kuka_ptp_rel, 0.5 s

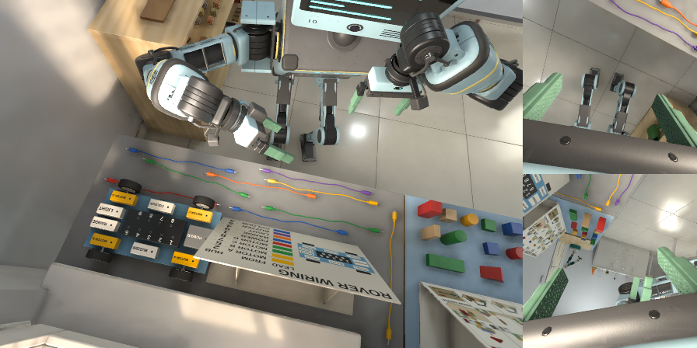R joints 143 57 -69 96 135 -75 115, 536 -187 1008, 9 82 -57, -90 -18 -40, 110. L joints 156 18 -68 95 120 -115 89, 428 57 1000, 0 0 -100, 0 -100 0, 110. Torso joints 181. Base. Camera 856 -256 1565, -39 4 -92, -1 100 5

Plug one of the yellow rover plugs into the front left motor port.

R: PTP_REL {A1 2.17, A2 -5.09, A3 -4.09, A4 -2.61, A5 -0.32, A6 -5.11, A7 14.31}
